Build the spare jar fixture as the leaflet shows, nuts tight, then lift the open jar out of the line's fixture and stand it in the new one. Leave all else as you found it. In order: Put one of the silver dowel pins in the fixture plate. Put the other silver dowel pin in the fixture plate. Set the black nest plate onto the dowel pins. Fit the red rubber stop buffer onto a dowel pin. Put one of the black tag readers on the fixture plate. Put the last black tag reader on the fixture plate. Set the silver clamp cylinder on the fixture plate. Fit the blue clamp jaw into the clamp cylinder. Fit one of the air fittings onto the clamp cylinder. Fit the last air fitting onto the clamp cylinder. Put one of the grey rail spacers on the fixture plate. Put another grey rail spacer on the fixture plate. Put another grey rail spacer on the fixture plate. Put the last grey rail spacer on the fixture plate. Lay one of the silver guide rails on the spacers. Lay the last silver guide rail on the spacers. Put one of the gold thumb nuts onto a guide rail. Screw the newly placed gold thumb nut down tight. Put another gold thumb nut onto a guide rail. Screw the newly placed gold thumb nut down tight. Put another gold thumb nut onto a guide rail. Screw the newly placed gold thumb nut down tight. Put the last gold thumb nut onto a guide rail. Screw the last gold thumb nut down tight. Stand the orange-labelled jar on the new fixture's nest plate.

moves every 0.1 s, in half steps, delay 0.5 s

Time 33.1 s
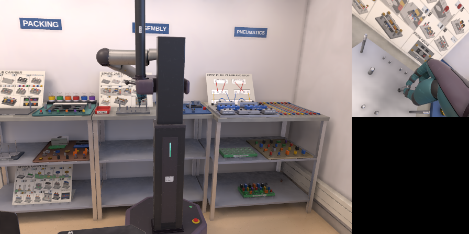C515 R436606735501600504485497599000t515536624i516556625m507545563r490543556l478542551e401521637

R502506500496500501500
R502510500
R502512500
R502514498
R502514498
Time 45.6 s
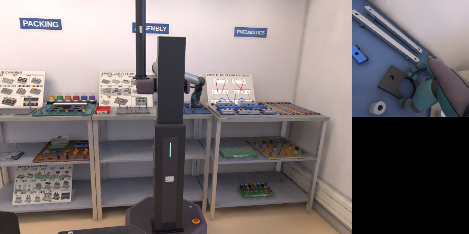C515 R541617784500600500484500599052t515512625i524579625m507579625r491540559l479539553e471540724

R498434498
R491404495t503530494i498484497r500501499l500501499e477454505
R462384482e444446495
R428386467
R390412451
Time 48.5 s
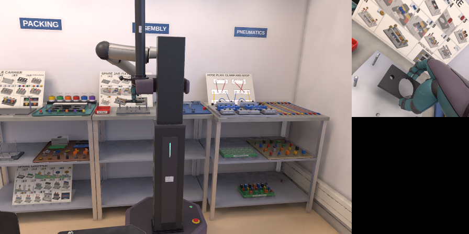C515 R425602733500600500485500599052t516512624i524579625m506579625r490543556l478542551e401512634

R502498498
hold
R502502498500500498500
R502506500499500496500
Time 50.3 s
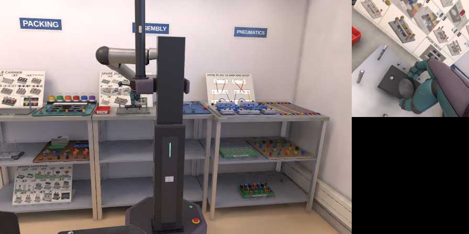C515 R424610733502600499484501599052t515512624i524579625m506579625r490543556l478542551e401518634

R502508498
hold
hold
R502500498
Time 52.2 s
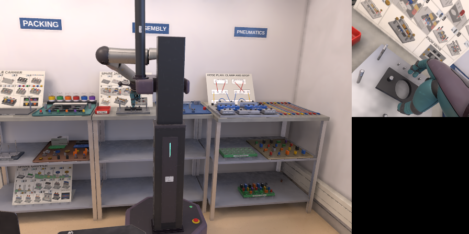C515 R425605733502600499484501599067t515505624i524587625m506587625r490541561l478540556e401514634

R681494536502492502500t500501500
R681496536t501512498i499494499m500494499r500501498l500500499
R683498534502494500500t500504499i500498499m500498499r500501500l500499500e566556688
R683498532500494500500t500499500i500501500m500501500l500500501e592554690
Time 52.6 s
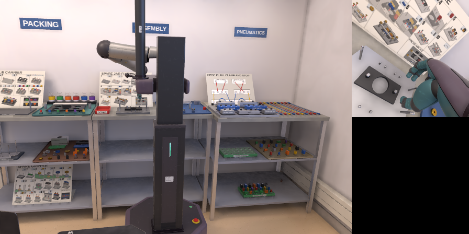C515 R443594737502600499482501598043t515518624i524576626m506576625r490540566l479539559e401511645

R683500532500492500500r500500501l500500501e609554683
R683498532e631542674
R683500532500494502500e645536660
R683500532500494502500e660530644
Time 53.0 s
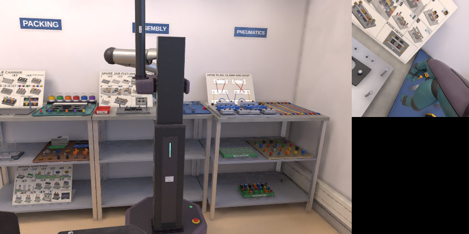C515 R471593743501600500479501598030t516525623i523570625m506571625r490540565l479539559e407521673

R683500532502492502500e669528625
R683498532502494500500e674526604
R683500532502494500500e679518586
R681506532500494500500e682516569
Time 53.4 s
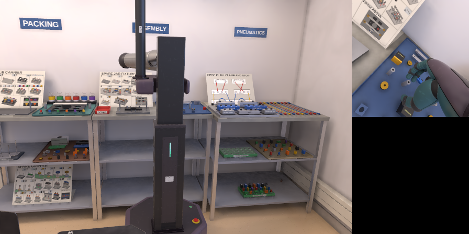C515 R499593749501600499475501597038t515520624i524573625m506574625r490541566l479539560e426528702

R677516531502494500500e680516550
R659536529502494500500e661522531
R632554522e640532513
R589560514
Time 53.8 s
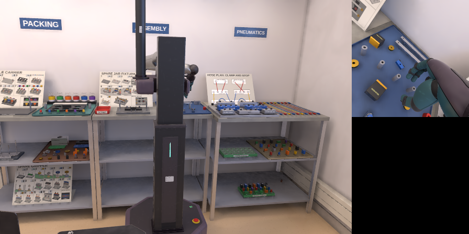C515 R528593755500600500471500596038t515520624i524573625m506574625r490541566l479539560e453532720

R549554508
R520536503
hold
hold
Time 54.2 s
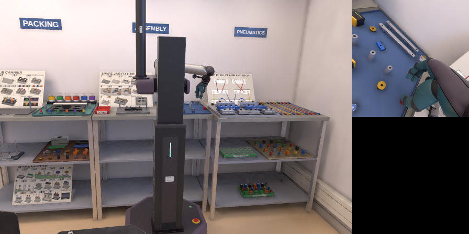C515 R554598760500600500468500595038t515520624i524573625m506574625r490541566l479539560e480535727

hold
hold
hold
hold
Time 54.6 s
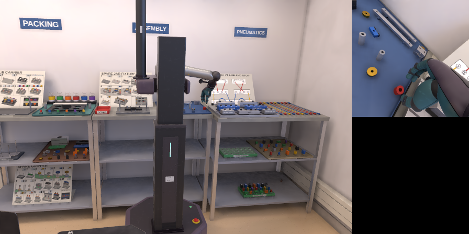C515 R560605761500600500468500595038t515520624i524573625m506574625r490541566l479539560e487539726

R498498498500498500500
hold
hold
R498500498500500500500
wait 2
R500508498
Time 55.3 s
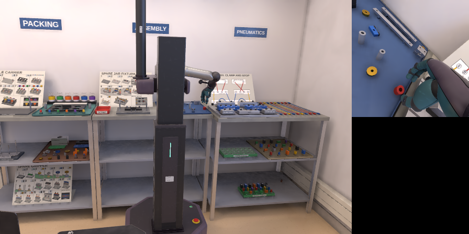C515 R560605761500600500467500594038t515520624i524573625m506574625r490541566l479539560e487539726

R500518498
R500538498
R500552498e505528493
R498552498e505528493
R498542498e503526492
R498526498
hold
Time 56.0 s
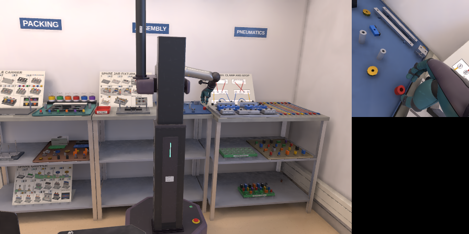C515 R560607761500600500467500595038t515520624i524573625m506574625r490541566l479539560e487540726

hold
Rt500505500i500495500m500495500
R500500498
Rt500505500i500495500m500495500
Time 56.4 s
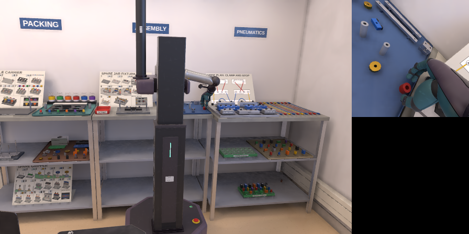C515 R560615761500600500467500595038t515520624i524573625m506574625r490541566l479539560e488544725

Rt500504500i500495500m500495500
Rt500503500i500495500m500495500
Rt500503500i500495500m500495500
Rt500504500i500495500m500495500
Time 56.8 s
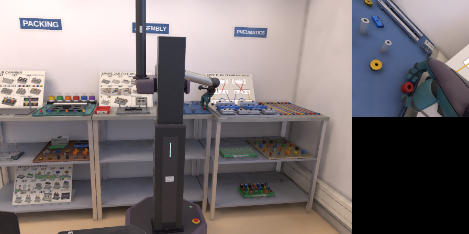C515 R560616761500600500467500595033t515522624i524571625m506571625r490541566l479539560e488544725

Ri500495500m500495500
Rt499500500i500499500m500499500
Rt500507498i499497498m500498498r500500499l500500499
Rt501515496i499494498m500495497r500500497l501500497
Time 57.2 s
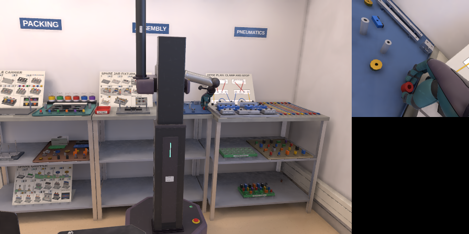C515 R560616761500600500467500595023t515527624i524565625m506565625r490541566l479539560e488544725

Rt502519494i499492497m499492496
Rr500500497l501501497
Ri498491497m500491497r500500497l501500497
R500500498m500491497l500500498
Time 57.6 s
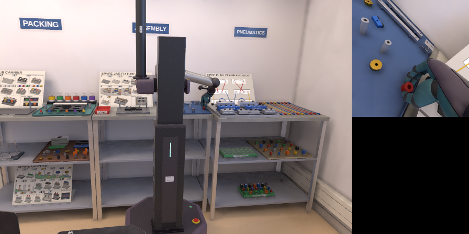C515 R560616761500600500467500595019t515528625i524562626m506562626r490541566l479539560e488544725

Rr500500497l500500498
R500498498l500500498
Rr499500497l500501498
hold
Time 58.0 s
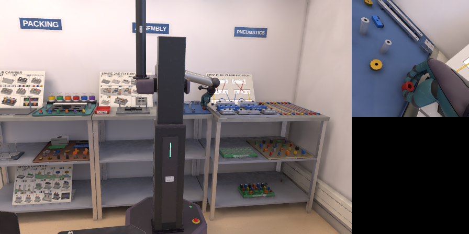C515 R560616761500600500467500595015t516531624i524561625m506562624r490541562l479540556e488544725

hold
R500486498t500516495r500501499l500501499
R498468498
R496434497
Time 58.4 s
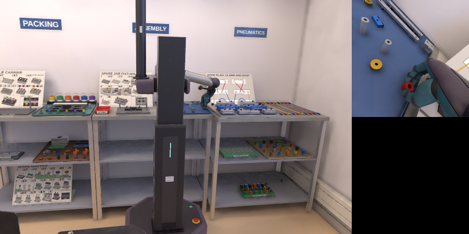C515 R560616761500600500467500595015t516531624i523561625m506561625r491540559l479540553e488544725

R488404496r500501499l500501499e478458511
R459386492500502500500e446450510
R422388482500504500500e411452502
R381414473500506500500r500501499e372458490
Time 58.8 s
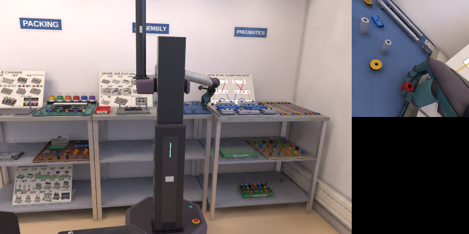C515 R560615761500600500467500595015t516531624i523561625m506561625r490541557l478541552e488543725

R353444467500506500500e348470475
R337472465500506502500e334478458
R330488462498506502500e327486439
R328496461498506502500e330482423
